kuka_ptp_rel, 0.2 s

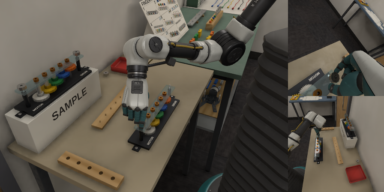R joints 21 11 87 42 -88 -57, 501 -211 88, 1 -1 -100, 49 87 -1, 11, tips 14 32 125, 15 73 126, 6 43 74, -10 40 66, -21 39 60. Torso joints 450. Base. Camera 765 300 608, -38 -71 -59, -88 47 0

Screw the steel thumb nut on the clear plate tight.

PTP_REL {A1 0.14, A2 -0.05, A3 -0.13, A4 -0.06, A5 -0.02, A6 -0.02}
GRIP(4.6)
SET_thumb({thumb_x 0.9, thumb_y 2.0, thumb_z 0.2})
SET_index({index_x -0.8, index_y -0.8, index_z -0.5})
